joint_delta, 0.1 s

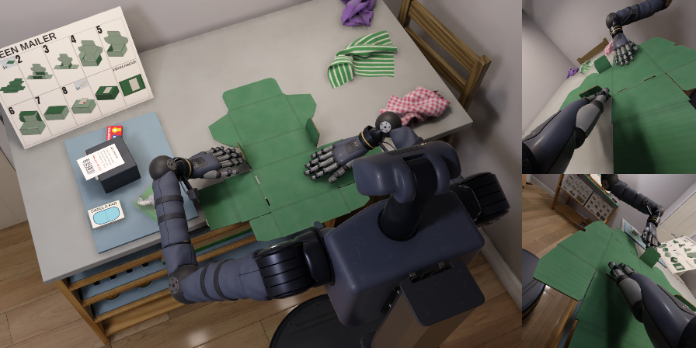R joints 15 26 -21 102 68 -82 -59, 440 -117 771, 2 12 -99, 6 99 12, 34, tips 56 104 74, 27 146 93, 5 159 95, -17 148 94, -40 123 85. L joints 25 36 -14 84 82 -83 -61, 521 249 810, -1 -18 -98, -31 93 -17, 27, tips 55 -104 74, 26 -141 100, 4 -151 104, -17 -145 97, -40 -123 85. Torso joints 670. Base. Camera -342 435 2307, 48 -18 -86, -35 -94 0

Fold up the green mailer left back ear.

R509498482496472491518485t500500500i499495506m498492509r499496505l500500500 L510470475520473516538501t500500501i500497496m501497497r500500500l500500499 B500500500
